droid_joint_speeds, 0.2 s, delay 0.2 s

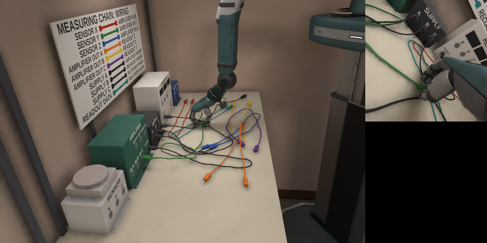R joints 43 80 98 -36 -14, 436 -343 16, -7 -13 -99, 84 -54 1, 27, tips 15 26 124, 24 68 126, 7 68 125. Torso joints 848. Base. Camera 816 674 567, -25 -86 -44, -94 32 -9

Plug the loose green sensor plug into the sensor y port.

[0.00, 0.00, 0.00, 0.00, 0.00, 0.85, 0.000, 0.000, 0.000, -0.002, -0.012, 0.000, -0.002, -0.006, 0.000, 0.000, 0.000, 0.000, 0.00]
